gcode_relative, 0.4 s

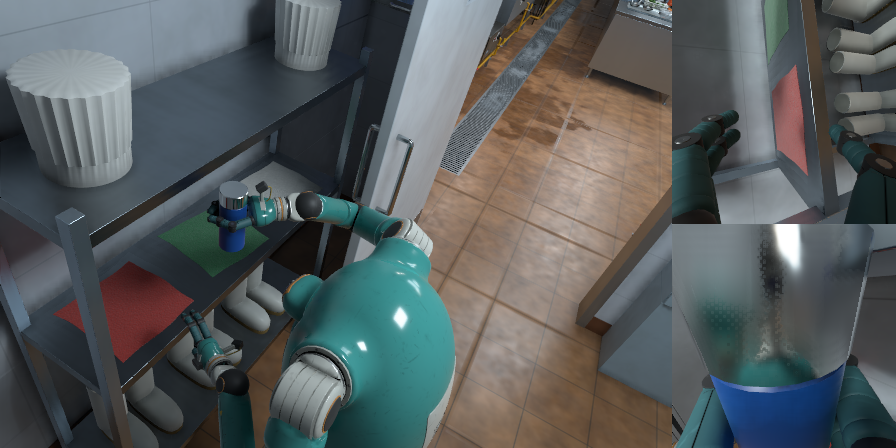R 435 -24 1180, 68 73 -5, 73 -68 1, 0, tips 0 -11 142, 12 5 142, -12 4 142. L 399 90 870, 85 -39 -34, -31 15 -94, 100, tips 0 59 145, 12 -57 147, -12 -57 147. Camera -134 662 1950, 27 -72 -64, -86 -48 18

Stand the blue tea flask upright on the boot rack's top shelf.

T1 G91 G1 X-43.6 Y2.5 Z75.0 A-0.2 B0.5 C14.4 S0.0
T2 G91 G1 X0.0 Y0.0 Z0.0 A0.0 B0.0 C0.0 S100.0
